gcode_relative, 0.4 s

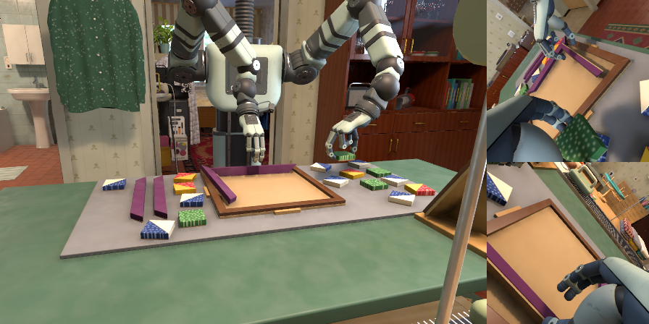R 390 -10 68, 0 2 -100, 100 6 0, 30, tips 12 18 104, 20 61 106, 5 60 105, -9 34 55. L 455 212 86, 0 0 -100, -11 99 0, 45, tips 13 -10 104, 20 -67 105, 5 -67 105, -8 -36 47. Base. Camera 1229 -172 297, -95 14 -28, 15 99 1

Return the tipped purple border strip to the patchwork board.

T1 G91 G1 X0.5 Y-0.9 Z-0.2 A0.0 B0.0 C0.0 S30.5
T2 G91 G1 X-0.9 Y-1.1 Z0.2 A0.0 B0.0 C0.0 S30.1
